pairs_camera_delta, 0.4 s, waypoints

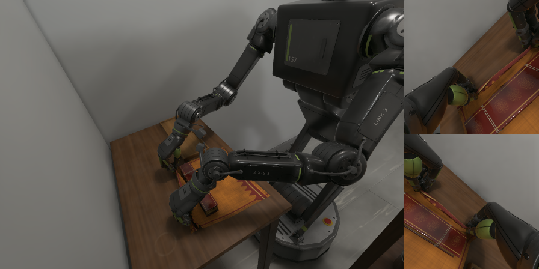R -107 127 709, 8 82 57, -85 36 -39, 0, tips 14 41 126, 21 52 126, 3 51 126, -13 47 121, -28 49 110. L -46 240 588, 12 77 63, 96 -25 11, 0, tips 15 -40 125, 22 -52 126, 4 -50 125, -13 -47 122, -28 -49 109. Base. Camera 549, -14 -79 -60

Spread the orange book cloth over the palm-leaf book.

R: position x=+0 y=+0 z=+0 thumb thumb_x=+3 thumb_y=+25 thumb_z=-10 index index_x=-1 index_y=-13 index_z=-5 middle middle_x=+1 middle_y=-7 middle_z=-3 ring ring_x=+0 ring_y=+1 ring_z=+0 little little_x=+0 little_y=+0 little_z=+0 | L: position x=+2 y=-5 z=-3 rotation rx=+0.0 ry=-0.2 rz=+0.3 thumb thumb_x=+2 thumb_y=-19 thumb_z=-7 index index_x=-2 index_y=+10 index_z=-4 middle middle_x=+0 middle_y=+4 middle_z=-2 ring ring_x=+0 ring_y=+0 ring_z=+0 little little_x=+0 little_y=+0 little_z=+0 | base forward=+0 left=+0 turn_left=+0.0
